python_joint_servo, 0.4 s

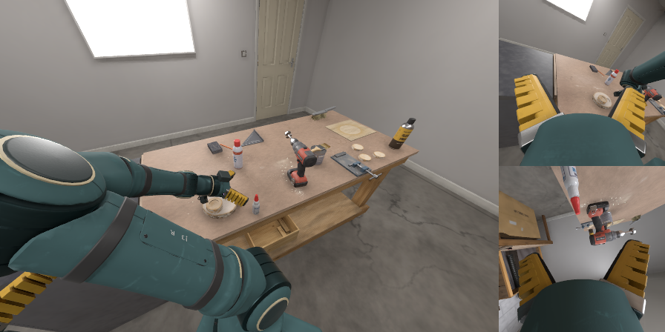R joints -50 47 -95 140 -42 44 136, 210 -450 1105, -60 -63 -50, 69 -72 8, 87. L joints -19 8 -4 141 121 49 33, 436 -39 1240, 47 -88 -7, -85 -47 25, 87. Torso joints 149. Camera 39 -80 1555, 26 -71 -65, -94 -34 0
right.servo_j([-0.873, 0.828, -1.654, 2.447, -0.737, 0.759, 2.369])
right.gripper.move(0.087)
left.servo_j([-0.338, 0.146, -0.063, 2.454, 2.112, 0.856, 0.577])
left.gripper.move(0.087)
torso.move(0.149)

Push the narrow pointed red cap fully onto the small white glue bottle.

finish()
